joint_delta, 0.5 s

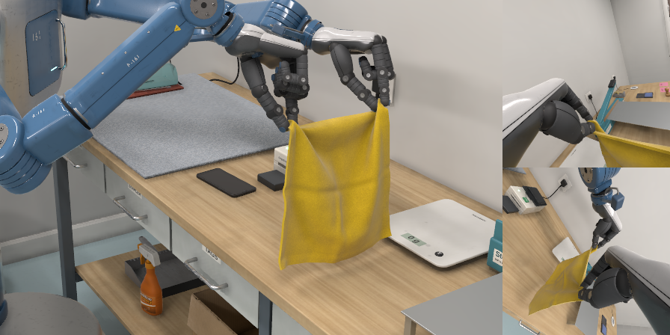R joints 63 47 -30 96 62 -82 -26, 855 -386 335, 36 -24 -90, 67 74 7, 0, tips 20 55 177, 23 77 179, 9 64 89, -14 61 79, -31 59 72. L joints 83 1 -70 63 22 -53 75, 1018 -216 336, 48 -36 -80, -87 -5 -50, 0, tips 22 -52 177, 25 -74 179, 9 -64 89, -14 -61 80, -31 -59 72. Torso joints 373. Camera 1087 -1848 861, -19 90 -39, 98 21 2

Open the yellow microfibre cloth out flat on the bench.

R452477597440725467558500t505533486i506468486m500500500r500500500l501500500 L576507439537629319320500t503469488i505533486m500500500r500500500l501500500
